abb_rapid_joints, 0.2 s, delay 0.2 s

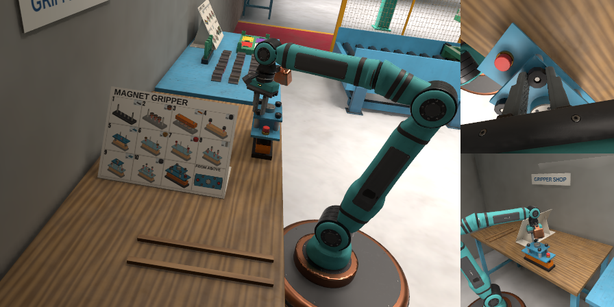R joints 31 -19 111 0 88 100, 404 -207 169, 0 0 -100, 75 -66 0, 24. Base. Camera 623 1075 745, -9 -85 -52, -99 4 11
MoveAbsJ [31.3,-19.0,111.0,0.2,87.8,100.3], vmax, fine, tool0;
g_MoveTo 24.3;
Set_base [0.0,0.0,0.0];

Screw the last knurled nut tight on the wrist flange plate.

MoveAbsJ [31.4,-18.9,111.0,0.3,88.0,156.3], vmax, fine, tool0;
g_MoveTo 0.0;
Set_base [0.0,0.2,0.0];
